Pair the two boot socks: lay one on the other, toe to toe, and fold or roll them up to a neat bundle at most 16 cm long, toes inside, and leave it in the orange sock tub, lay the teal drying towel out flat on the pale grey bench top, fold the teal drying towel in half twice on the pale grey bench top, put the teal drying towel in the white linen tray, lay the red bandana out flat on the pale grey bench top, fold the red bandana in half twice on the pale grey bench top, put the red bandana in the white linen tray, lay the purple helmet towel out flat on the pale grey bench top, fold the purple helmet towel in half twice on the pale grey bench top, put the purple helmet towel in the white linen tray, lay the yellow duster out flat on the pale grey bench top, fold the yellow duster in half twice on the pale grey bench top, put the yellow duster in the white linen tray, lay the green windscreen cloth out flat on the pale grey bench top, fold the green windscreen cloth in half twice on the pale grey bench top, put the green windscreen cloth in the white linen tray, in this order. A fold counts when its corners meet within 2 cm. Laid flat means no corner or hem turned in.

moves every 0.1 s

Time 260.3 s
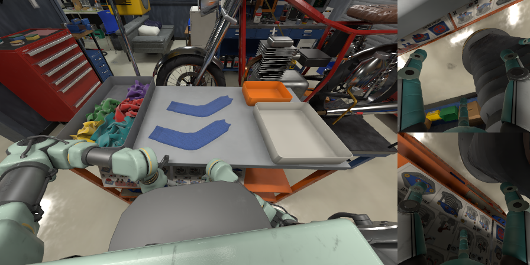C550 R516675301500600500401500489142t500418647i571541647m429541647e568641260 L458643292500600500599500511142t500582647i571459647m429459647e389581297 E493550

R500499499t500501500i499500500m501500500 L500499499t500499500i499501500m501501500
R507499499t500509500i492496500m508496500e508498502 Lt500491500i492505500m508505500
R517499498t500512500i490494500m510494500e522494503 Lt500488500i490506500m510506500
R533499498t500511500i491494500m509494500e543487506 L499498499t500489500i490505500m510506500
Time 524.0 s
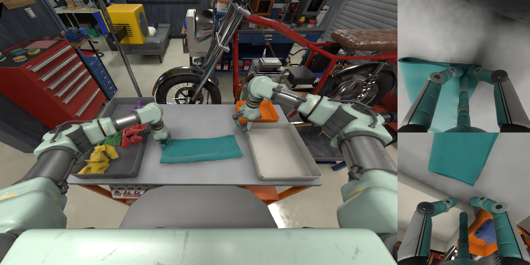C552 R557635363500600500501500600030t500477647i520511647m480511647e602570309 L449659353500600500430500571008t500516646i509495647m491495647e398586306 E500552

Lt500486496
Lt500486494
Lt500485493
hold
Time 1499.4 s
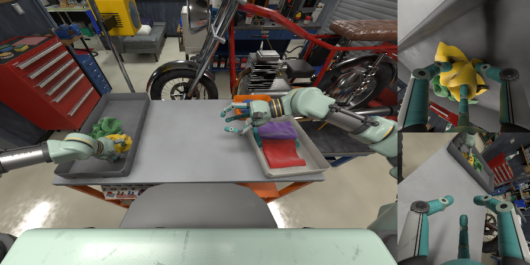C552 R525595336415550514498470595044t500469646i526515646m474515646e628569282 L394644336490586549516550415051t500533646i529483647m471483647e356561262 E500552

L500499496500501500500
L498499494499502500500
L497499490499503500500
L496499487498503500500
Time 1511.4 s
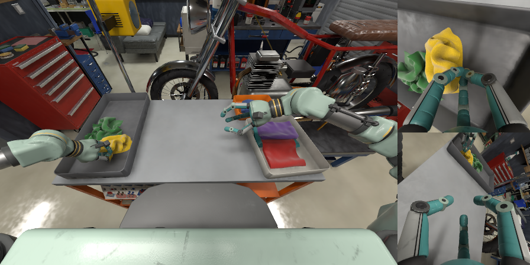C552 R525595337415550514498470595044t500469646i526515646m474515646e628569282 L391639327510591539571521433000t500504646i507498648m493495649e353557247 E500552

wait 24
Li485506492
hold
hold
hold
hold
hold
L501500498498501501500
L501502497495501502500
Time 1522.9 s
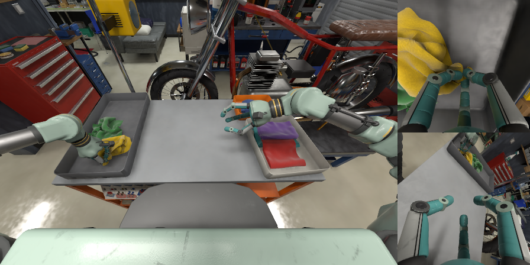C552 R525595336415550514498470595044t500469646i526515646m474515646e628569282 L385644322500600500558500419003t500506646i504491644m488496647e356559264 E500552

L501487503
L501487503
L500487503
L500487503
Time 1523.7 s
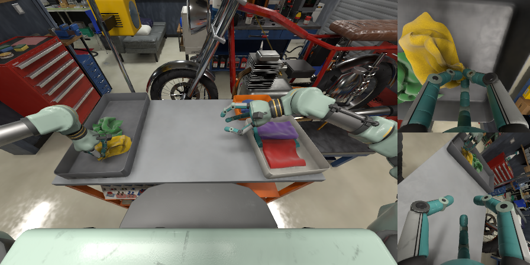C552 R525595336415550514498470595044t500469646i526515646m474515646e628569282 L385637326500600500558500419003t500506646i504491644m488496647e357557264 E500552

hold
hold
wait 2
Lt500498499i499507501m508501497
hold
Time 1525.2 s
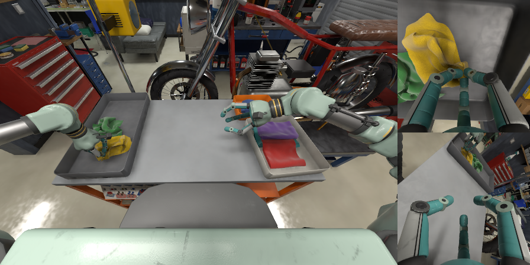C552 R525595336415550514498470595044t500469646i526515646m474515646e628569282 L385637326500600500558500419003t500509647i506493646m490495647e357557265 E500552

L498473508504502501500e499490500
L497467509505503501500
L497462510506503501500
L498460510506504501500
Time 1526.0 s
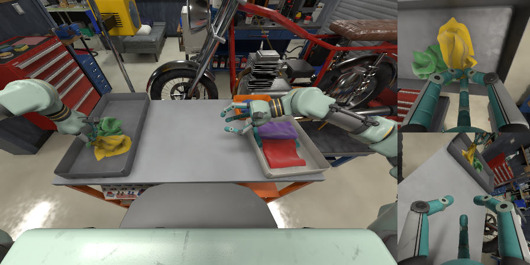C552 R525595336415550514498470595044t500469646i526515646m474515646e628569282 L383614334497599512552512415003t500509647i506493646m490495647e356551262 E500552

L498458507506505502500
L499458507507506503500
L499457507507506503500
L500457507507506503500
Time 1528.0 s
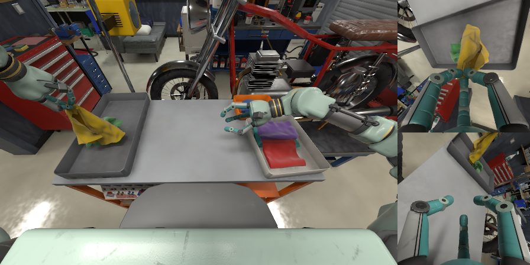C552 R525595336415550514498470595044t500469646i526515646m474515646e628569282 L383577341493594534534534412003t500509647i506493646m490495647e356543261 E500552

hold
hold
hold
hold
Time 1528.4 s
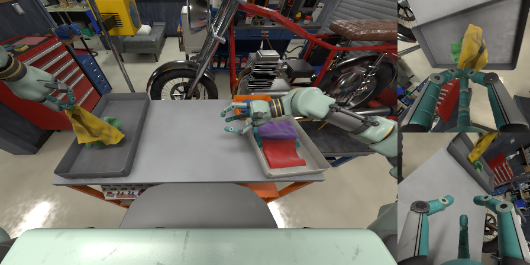C552 R525595336415550514498470595044t500469646i526515646m474515646e628569282 L383577341493594534534534412003t500509647i506493646m490495647e356543261 E500552

hold
hold
hold
hold
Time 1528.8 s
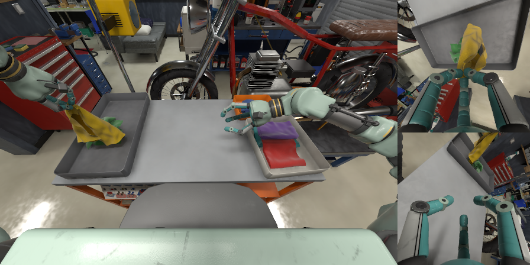C552 R525595336415550514498470595044t500469646i526515646m474515646e628569282 L383577341493594534534534412003t500509647i506493646m490495647e356543261 E500552

hold
hold
hold
hold
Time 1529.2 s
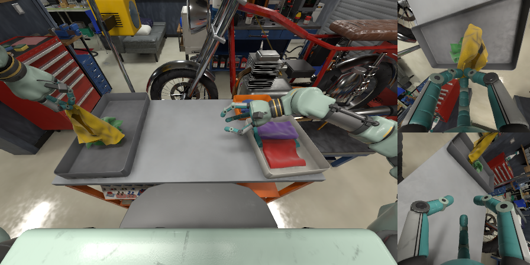C552 R525595336415550514498470595044t500469646i526515646m474515646e628569282 L383577341493594534534534412003t500509647i506493646m490495647e356543261 E500552

hold
hold
hold
hold
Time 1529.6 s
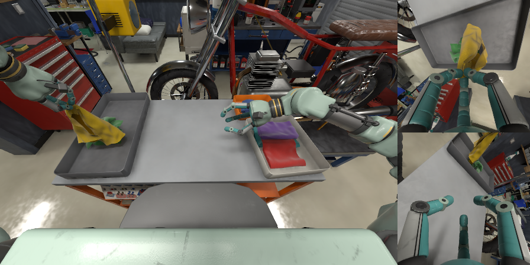C552 R525595336415550514498470595044t500469646i526515646m474515646e628569282 L383577341493594534534534412003t500509647i506493646m490495647e356543261 E500552

hold
hold
hold
hold
hold
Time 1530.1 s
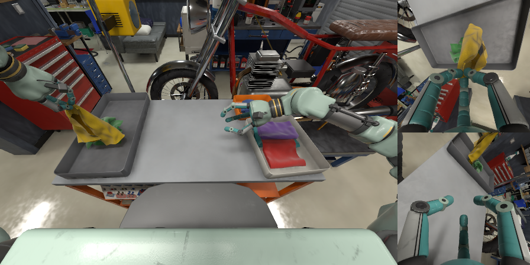C552 R525595336415550514498470595044t500469646i526515646m474515646e628569282 L383577341493594534534534412003t500509647i506493646m490495647e356543261 E500552

L500491501501500500500
L501481503503501501500
L502468506505501501500
L504460507507502501500
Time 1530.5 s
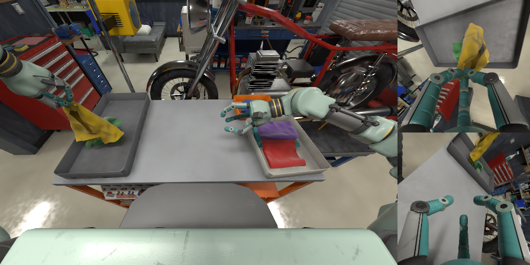C552 R525595336415550514498470595044t500469646i526515646m474515646e628569282 L383573342493593536533536413003t500509647i506493646m490495647e356542262 E500552

L505454507508502501500e505483507
L507452507508502501500
L510452506509502501500
L514454506510503500500
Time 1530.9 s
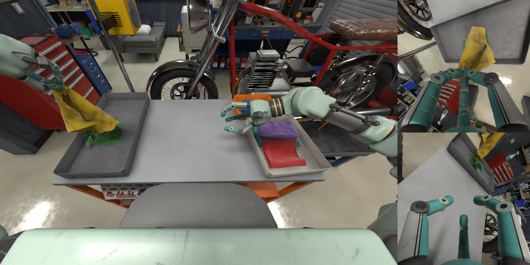C552 R525595336415550514498470595044t500469646i526515646m474515646e628569282 L385558345493589544531544416003t500509647i506493646m490495647e358536264 E500552

L521457506510503500500
L528461505510503499500
L535466505508502498500
L540472505506502497500
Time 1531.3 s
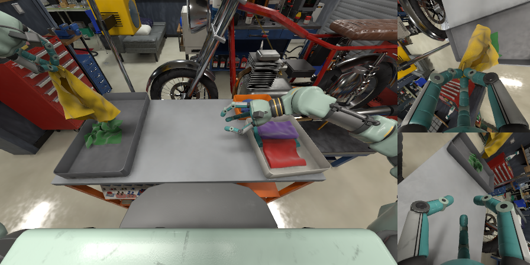C552 R525594336415550514498470595044t500469646i526515646m474515646e628569282 L392545348496584554529553420003t500509647i506493646m490495647e360531267 E500552

L543477505505502497500
L545481505504502497500
L546484505504502497500
L547487505504502497500
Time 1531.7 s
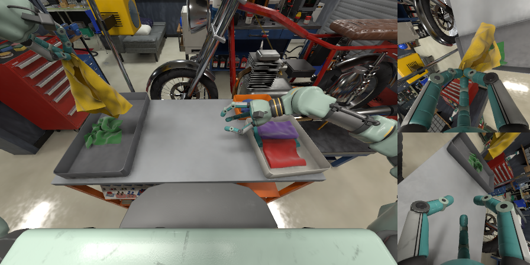C552 R525595336415550514498470595044t500469646i526515646m474515646e628569282 L407538350499581558529556422003t500509647i506493646m490495647e364525273 E500552

L548490505504502496500
L548492504504502496500
L548495503
L548496503501502497500
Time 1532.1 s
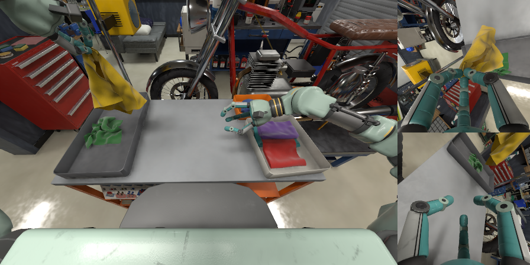C552 R525595336415550514498470595044t500469646i526515646m474515646e628569282 L422536352504579561530558424003t500509647i506493646m490495647e369521279 E500552

L548498502500502497500
L548498502500502496500
L548500501500502496500
L549500501500502496500
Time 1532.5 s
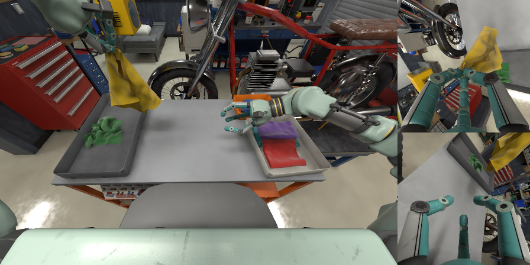C552 R525595336415550514498470595044t500469646i526515646m474515646e628569282 L436536353507579561530557423003t500509647i506493646m490495647e376515286 E500552

L549501499500502497500
L550501498500502497500e529489526
L550502497500502497500e530490526
L548502496500502497500e530491524
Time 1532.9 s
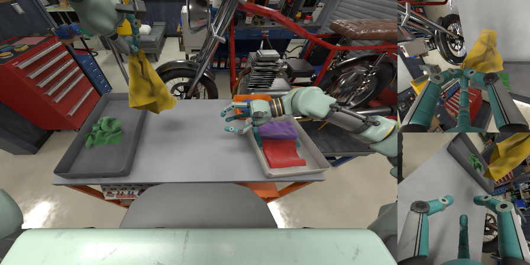C552 R525595336415550514498470595044t500469646i526515646m474515646e628569282 L454537353512579561531555423003t500509647i506493646m490495647e385512293 E500552

L540501496500502497500e526493519
L530500497
L518499497500501498500
hold
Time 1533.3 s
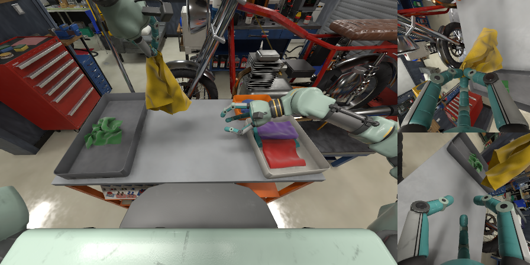C552 R525595336415550514498470595044t500469646i526515646m474515646e627569282 L466538352514579560531554422003t500509647i506493646m490495647e392509298 E500552

hold
hold
hold
hold
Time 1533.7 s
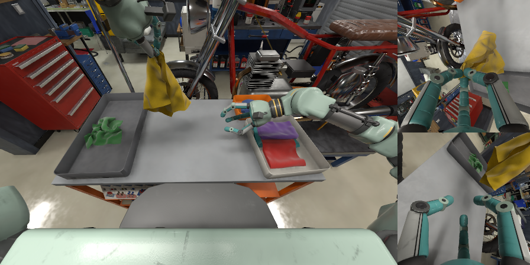C552 R525595336415550514498470595044t500469646i526515646m474515646e628569282 L466538352515578560531554422003t500509647i506493646m490495647e393509298 E500552

hold
hold
L498499498
hold
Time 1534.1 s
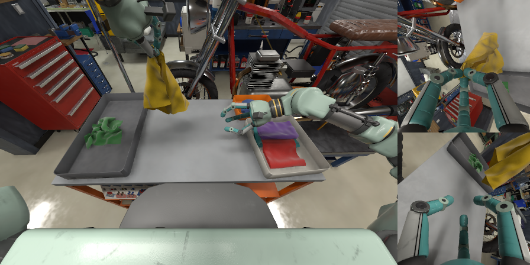C552 R525595336415550514498470595044t500469646i526515646m474515646e628569282 L466538352515578560531554422003t500509647i506493646m490495647e392509298 E500552

hold
hold
hold
hold
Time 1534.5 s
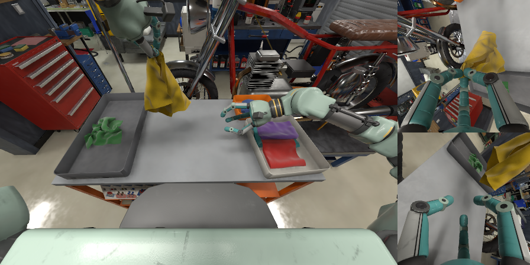C552 R525595336415550514498470595044t500469646i526515646m474515646e628569282 L466538352515578560531554422003t500509647i506493646m490495647e392509298 E500552

hold
hold
hold
hold
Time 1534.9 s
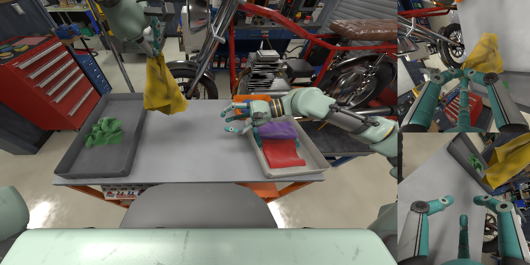C552 R525595336415550514498470595044t500469646i526515646m474515646e628569282 L466538352515578560531554422003t500509647i506493646m490495647e392509298 E500552

hold
hold
hold
hold
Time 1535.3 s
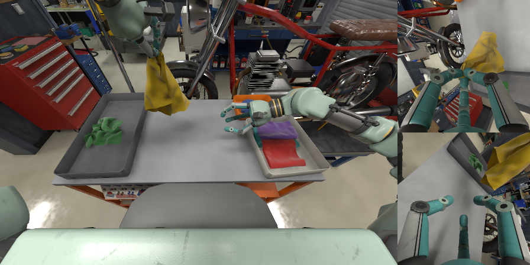C552 R525595336415550514498470595044t500469646i526515646m474515646e628569282 L466538352515578560531554422003t500509647i506493646m490495647e392509298 E500552

hold
hold
hold
hold
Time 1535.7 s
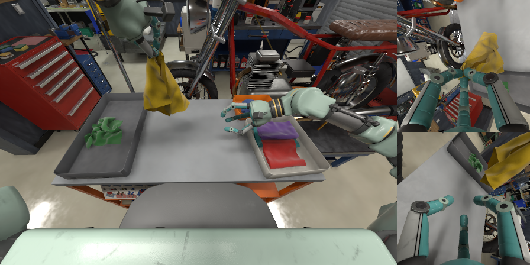C552 R525595336415550514498470595044t500469646i526515646m474515646e628569282 L466538352515578560531554422003t500509647i506493646m490495647e392509298 E500552

hold
hold
hold
hold
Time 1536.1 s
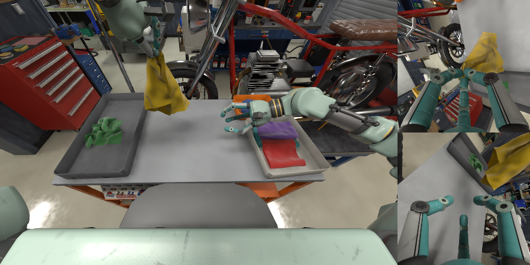C552 R525595336415550514498470595044t500469646i526515646m474515646e628569282 L466538352515578560531554422003t500509647i506493646m490495647e392509298 E500552

hold
hold
hold
hold
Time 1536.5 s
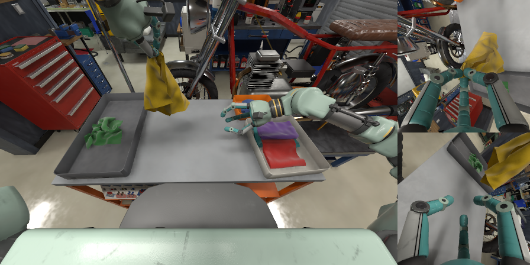C552 R525595336415550514498470595044t500469646i526515646m474515646e628569282 L466538352515578560531554422003t500509647i506493646m490495647e392509298 E500552

hold
hold
hold
hold
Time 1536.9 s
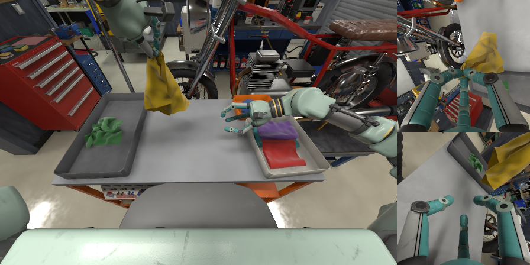C552 R525595336415550514498470595044t500469646i526515646m474515646e628569282 L466538352515578560531554422003t500509647i506493646m490495647e392509298 E500552

hold
hold
hold
hold
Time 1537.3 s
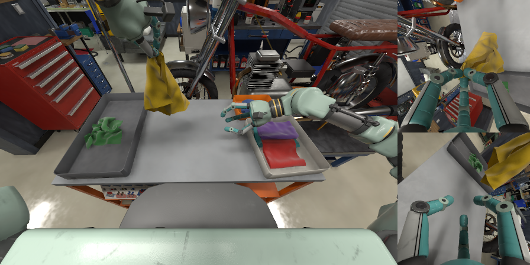C552 R525595336415550514498470595044t500469646i526515646m474515646e628569282 L466538352515578560531554422003t500509647i506493646m490495647e392509298 E500552

hold
hold
R495497498504500502500
R490495497508501504500t500504499i495497498m506497498
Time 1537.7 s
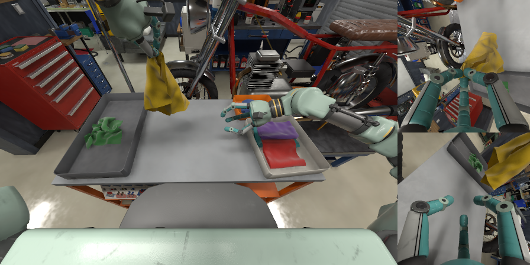C552 R525595336414550514498470595044t500469646i526515646m474515646e628569282 L466538352515578560531554422003t500509647i506493646m490495647e392509298 E500552

R483494496513501507500t500502500i499499500m501499500
R478492496517501509500t500505499i493496498m507496498
R474492496520501510500t500499501i502501501m499501501
R472493496521502511500t500499501i502501501m498501501
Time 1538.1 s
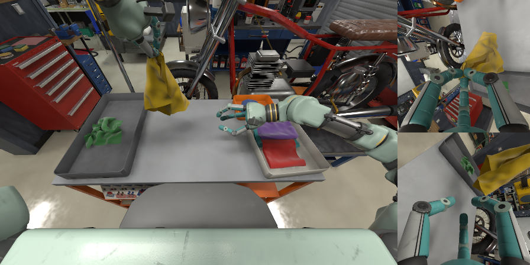C552 R519593336411539522502454589035t500473646i521513645m479512645e627574281 L466538352515578560531554422003t500509647i506493646m490495647e392509298 E500552

R470494497522502511500
R469495497522502512500
R467496498522501511500
R466497498521501511500
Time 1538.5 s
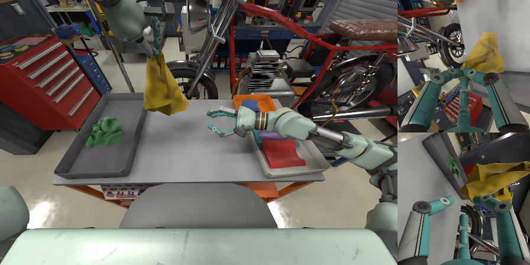C552 R509592336408521532511435575041t500471647i525514646m475514647e624582282 L466538352515578560531554422003t500509647i506493646m490495647e392509298 E500552

R465498500521501511500
R464499500521502512500
R464500501522502512500
R463500501521502511500
